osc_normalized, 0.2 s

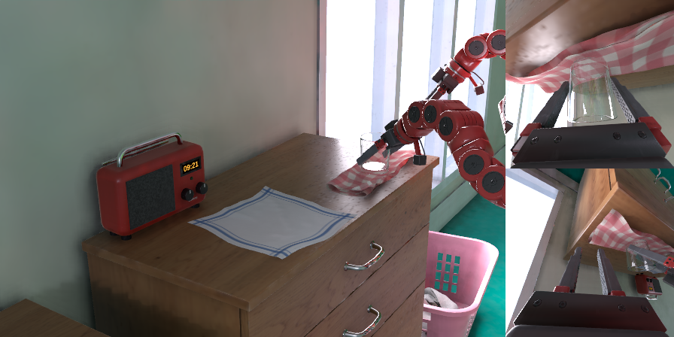R 218 -589 969, 57 -21 -79, 35 94 1, 30. L 384 -468 898, 29 -69 -66, 92 39 0, 80. Camera 962 1155 1504, -15 -93 -35, -99 16 -3

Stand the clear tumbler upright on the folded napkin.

[-0.001, 0.000, 0.000, 0.000, 0.000, 0.000, 0.25, -0.046, 0.098, 0.058, 0.000, 0.000, 0.000, -1.00]
